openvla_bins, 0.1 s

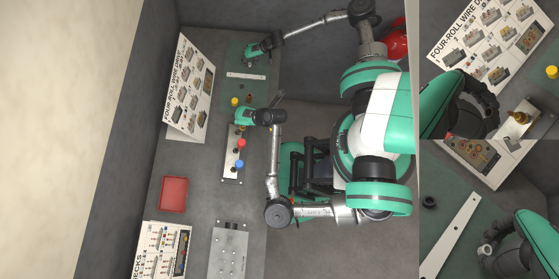R 207 -388 1419, 5 29 96, -99 -11 8, 10, tips 15 34 124, 24 59 125, 6 59 125, -10 43 55, -22 42 51. L 138 -77 1115, 5 29 96, 88 43 -17, 8, tips 15 -34 124, 24 -54 125, 7 -60 125, -10 -42 56, -22 -42 51. Base. Camera 1281, -5 -29 -96

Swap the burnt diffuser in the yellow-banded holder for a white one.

128 126 122 128 128 128 0 128 128 128 128 128 128 128 128 128 128 128 128 128 128 128 121 136 124 128 128 128 0 128 128 128 128 128 128 128 128 128 128 128 128 128 128 128 128 128 128
